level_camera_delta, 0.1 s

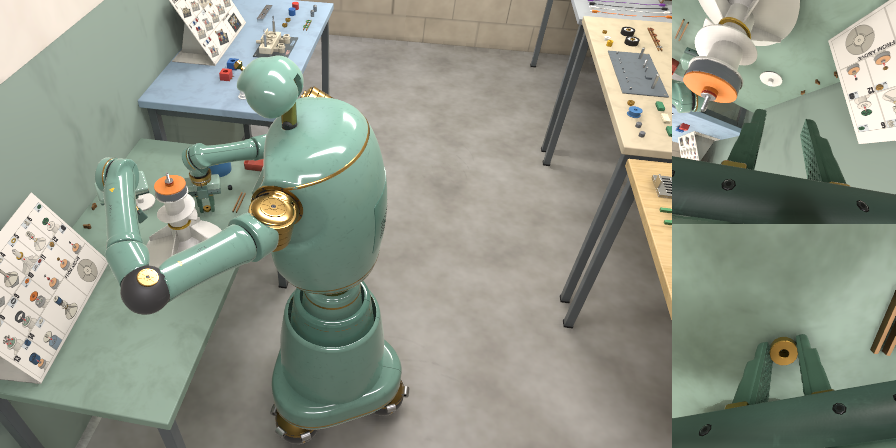R -427 1258 1413, 0 100 0, 98 0 18, 25. L -522 918 1073, -27 77 58, -91 0 -42, 36. Base. Camera 1992, 0 69 73, 100 0 0

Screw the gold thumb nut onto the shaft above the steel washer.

R500496500500498500475 B500500500
